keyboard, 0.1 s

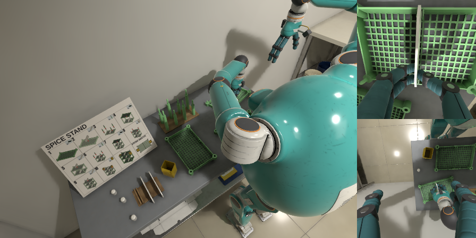R 415 544 812, -1 100 0, -85 0 -52, 126, tips 0 -75 146, 12 74 147, -12 74 147. L 227 847 854, -7 99 -7, 70 10 70, 0, tips 0 7 144, 12 -7 146, -12 -7 146. Base. Camera 883, -9 76 65, 99 12 0

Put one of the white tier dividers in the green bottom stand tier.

L> z2 thumb 0 2 0 index 0 -2 0 middle 0 -2 1
